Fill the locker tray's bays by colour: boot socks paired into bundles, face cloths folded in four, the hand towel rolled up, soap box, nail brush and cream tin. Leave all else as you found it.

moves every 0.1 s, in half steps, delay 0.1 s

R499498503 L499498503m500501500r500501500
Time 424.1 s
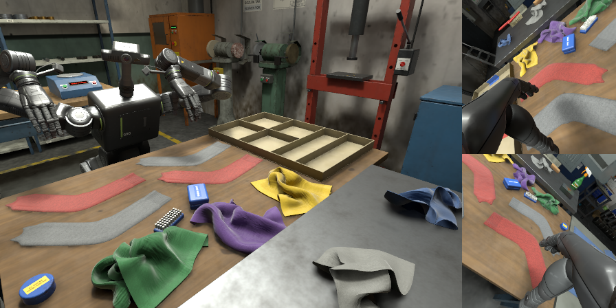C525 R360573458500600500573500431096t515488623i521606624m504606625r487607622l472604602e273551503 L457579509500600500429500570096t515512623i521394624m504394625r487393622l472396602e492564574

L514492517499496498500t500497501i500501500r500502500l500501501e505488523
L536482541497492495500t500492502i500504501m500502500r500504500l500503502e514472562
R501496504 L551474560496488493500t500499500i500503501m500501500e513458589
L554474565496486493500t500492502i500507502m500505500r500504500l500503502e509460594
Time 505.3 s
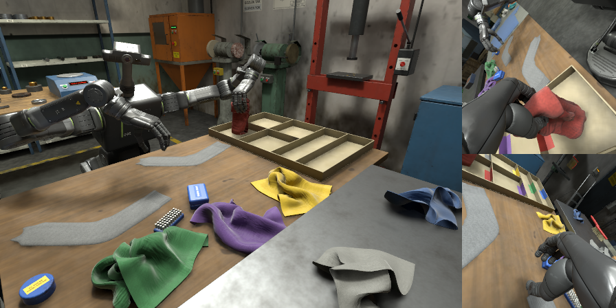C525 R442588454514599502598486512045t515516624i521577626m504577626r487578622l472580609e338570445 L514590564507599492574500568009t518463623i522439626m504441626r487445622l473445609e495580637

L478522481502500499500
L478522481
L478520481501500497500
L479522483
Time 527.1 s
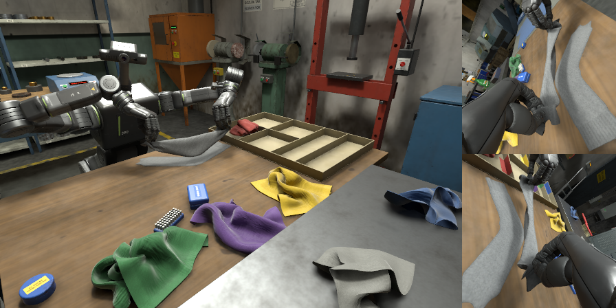C525 R430593484511597477599488500000t517551619i520557626m504552624r488549622l473551609e334563452 L495594516512597477557512581000t515454621i519441626m504445624r488449622l472447609e496578617

R505536482502500499500 L505534485
R502532489503498501500 L502534489
R499530496 L499530496501500502500
R497528502504500502500 L497526502504500502500
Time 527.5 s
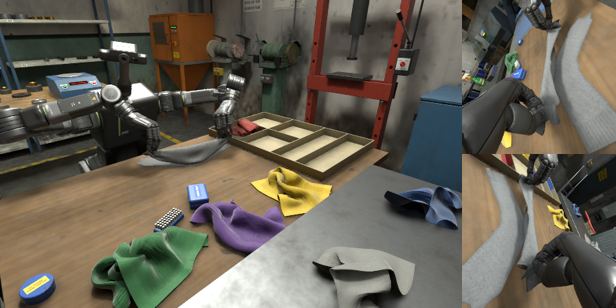C525 R431601481511597479599489500000t517551619i520557626m504552624r488549622l473551609e334568451 L496602513511597478557512581000t515454621i519441626m504445624r488449622l472447609e497581615

R494526509507500503500 L494524509507500503500
R491522515508500502500 L489522517509500503500
R487520520509500503500 L487520520509500503500
R486518523508500505500 L488518522508500505500
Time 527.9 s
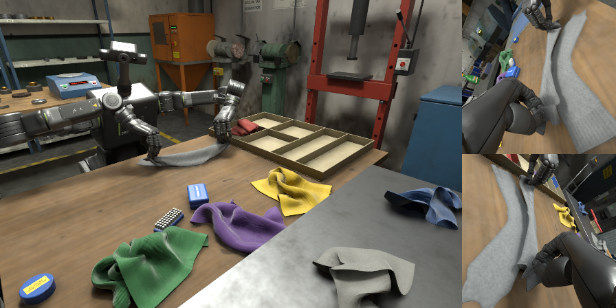C525 R430607482509598483600490500000t517551619i520557626m504552624r488549622l473551609e333571450 L495608515509598483557509582000t515454621i519441626m504445624r488449622l472447609e497583615

R485518524508500505500e500500500 L488518525509500506500e499500510
R486518523510500505500 L488516525510500505500
R486514523512500507500 L488512525510500505500
R486514526512500507500 L488512525510500505500
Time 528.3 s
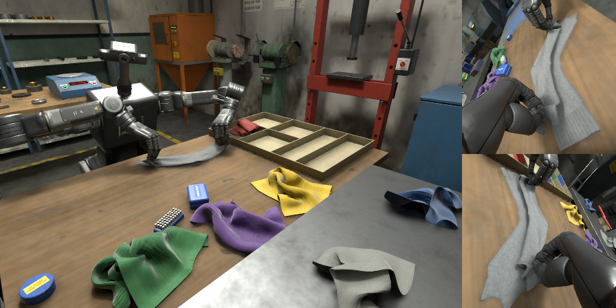C525 R428611486507599488600493500000t517551619i520557626m504552624r488549622l473551609e333572450 L493612519506599488557507582000t515454621i519441626m504445624r488449622l472447609e497583618

R487512528510500505500 L486512526512500507500
R487512528510500505500 L484512527512500507500
R489512527510500505500 L486512526510500505500
R492506517508500505500 L492506517507500503500
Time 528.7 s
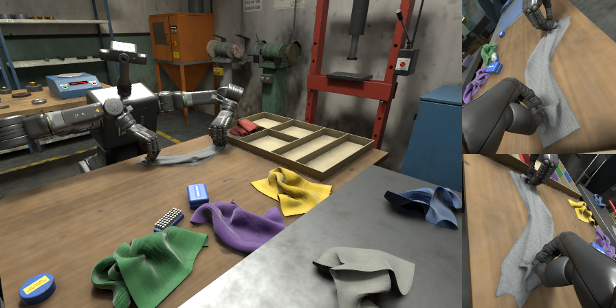C525 R425615493502600497600498499000t517551619i520557626m504552624r488549622l473551609e334573449 L490615525501600497556502583000t515454621i519441626m504445624r488449622l472447609e496584620

hold
hold
hold
hold
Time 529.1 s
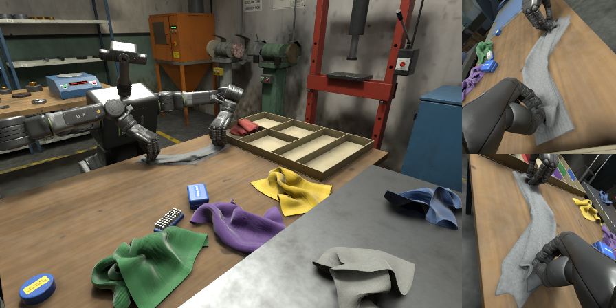C525 R424616495500600501600500499000t517551619i520557626m504552624r488549622l473551609e334573449 L489616527499600500556500583000t515454621i519441626m504445624r488449622l472447609e496584621

R495500508500496500500 L498500501
R495500515499492498500
R495498518501492497500 L499502503
R496496517502492499500 L501502504
R496498517500490500500 L501502504
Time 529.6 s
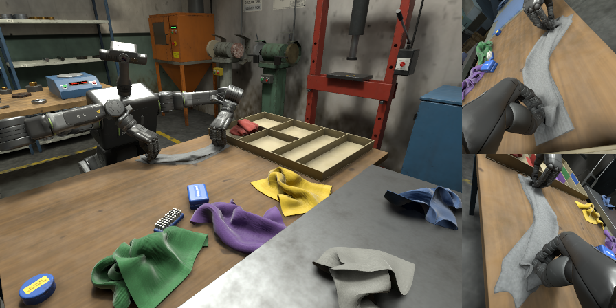C525 R423616497501600500600499504000t517551619i520557626m504552624r488549622l473551609e334573449 L489617527499600500556500583000t515454621i519441626m504445624r488449622l472447609e496584621

R498498516500490500500t501516492 L501502504t503479490
R498498511t500508496i500486494m500498499r500503500l499503500 L501502504t502486494i501516494m500505498r500499500l500499500
R499496506501498497500t499496502i501494497m500502500r500506500l500505500 L501500504t501500500i502507498m500499500r500495500l500495500
R497494502499500496500t498481505i501507500m500511502r500516501l499513500 Lt500511503i502500499m500496501r500493499l500493500
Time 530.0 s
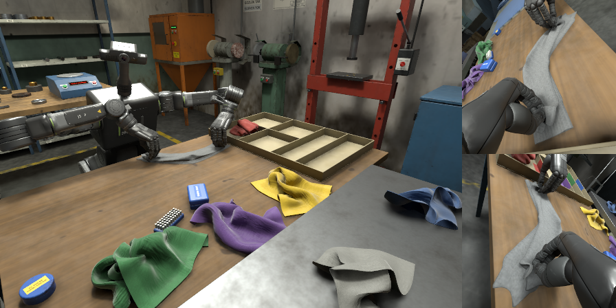C525 R423616500501600501600499509000t517551620i520557626m504552624r488549622l473551609e335573449 L489617528499600500556500583000t515454621i519441626m504445624r488449622l472447609e496585622

R496494501499500496500t497484505i501500499m500506501r500507500l500505500 L501498504t499512503i501501499r500493500l500493500
R496494501499500496500t498480504i500506500m500510501r500508499l500506500 L501498504t499516502i500495499m500493500r500492500l501493500
R498494501t499494501i500501500m500502500r500500499l501503500 L501498504t500507501i500497500m500498500r500497500l500497500
R498494501501500497500t500493500i500507500m500507500r500506500l500508500 L501498504t500507500i500491500m500494500r500493500l500493500
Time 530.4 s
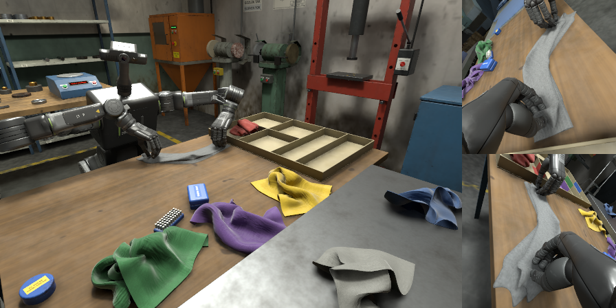C525 R423615500503600501599497510010t515534624i521560625m504560625r488561622l472560609e334574449 L490618529499600500556500583011t515466624i521441625m504440625r488440622l472438609e496585622

R498494501502500496500t500491500i500510500m500510500r500510500l500512500 L501494504t500502500i500496500m500497500r500497500l500496500
R497496499501500497500t500485500i500515500m500513500r500516500l499515500 L499480503t500505500i500492500m500493500r500493500l500493500
Rt500484500i500516500m500514500r500512500l500514500 L496466501t500502500i500498500m500497500r500497500l500498500
Rm500511500r500511500l501509500 L496458501t500506500i500495500m500494500r500494500l500494500e500476488
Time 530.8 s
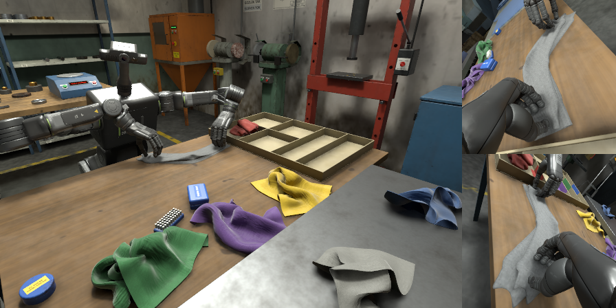C525 R423614500505600501599494510033t515523625i521571625m504571625r488571622l472573610e333574449 L490616530499600500556500583023t515472624i521433625m504435625r488434622l472432609e496585623

Rm500507500l501507500 L499456503t500503500i500499500m500498500r500498500l500497500e499476491
R498502501 L511454517497496499500t500505500i500496500m500495500r500495500l500495500
R499506503501500497500r500502500 L521454532493492500500i500498500m500498500r500498500l500498500
R499506503 L527450542488490500500t500504500i500497500m500496500r500496500l500497500
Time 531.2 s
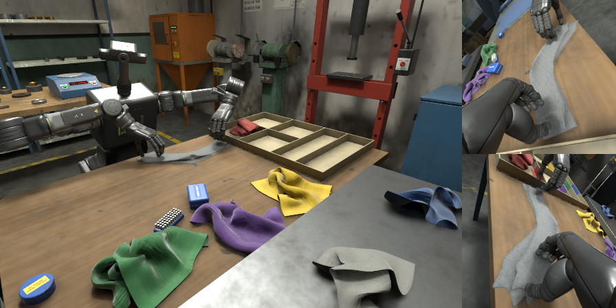C525 R423614500506600501599494510054t515512625i521582625m504582625r487582622l473584610e333574449 L490609530500600500556500583031t515476624i521430625m504430625r488430622l472427609e496581623

R498504501 L525450546488490500500i500498500l500498500
R498504501 L524450544490490499500t500503500i500497500m500497500r500497500l500497500
R498504501501500497500 L523450542490490499500m500498500r500498500l500497500
R498506501 L525450541488490500500t500502500i500498500m500498500r500498500
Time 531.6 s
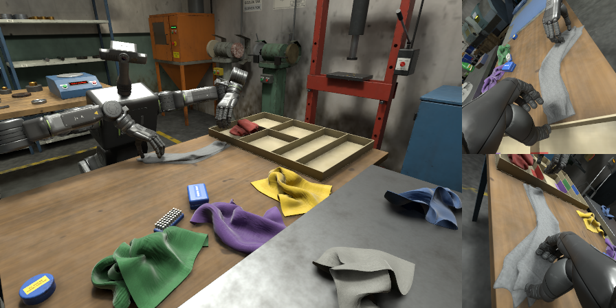C525 R423616500507600501599493510055t515512625i521582625m504582625r487583622l473585610e332575449 L496598539500600491549507587039t515480624i521426625m504426625r488425622l472424609e494580632

R497506499 L527450542488490500500t500503500i500498500m500498500r500497500l500497500
R497506499499500498500 L527450542490490499500i500498500m500498500
R497508499501500497500 L525454539490492499500
L515468523
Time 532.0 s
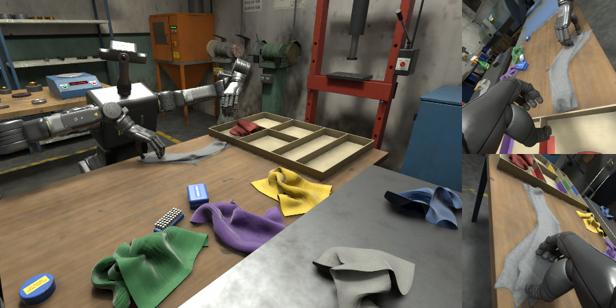C525 R423616500508600501599492510055t515511624i521582625m504582625r487583622l473585610e332576449 L502588548501599483543515589045t514483624i521424625m504423625r488422622l472420609e491580639

Rt501500500
hold
hold
Rt501500500 L497498499500498500500
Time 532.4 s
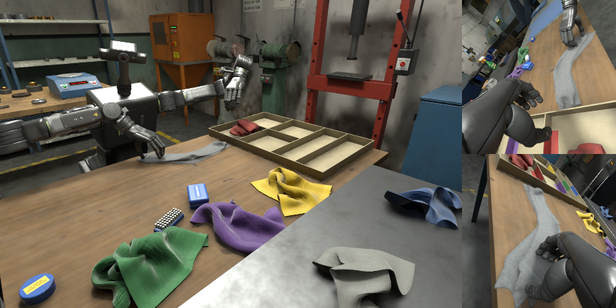C525 R423616500508600502599492510055t515511624i521582625m504582625r487583622l473585610e331576449 L504584550501598481541517589046t514484624i521423625m504423625r488422622l472420609e491579641

hold
hold
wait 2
R497500499
R497492499t501498501i500502500m500502500r500502500l500502500
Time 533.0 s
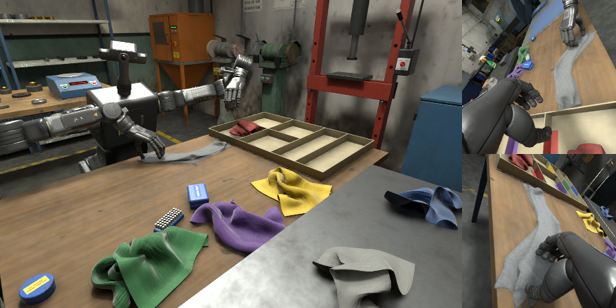C525 R423617500508600502599492510055t515511624i521582625m504582625r487583622l473585610e332576449 L504584550501598481541517590046t514484624i521423625m504423625r488422622l472420609e491579641

R492492503499502498500
R487494506499504498500t501497501i500503500m500503500r500502500
R484496508500506500500t500497500i500503500m500503500r500503500l500502500
R485498507501506502500
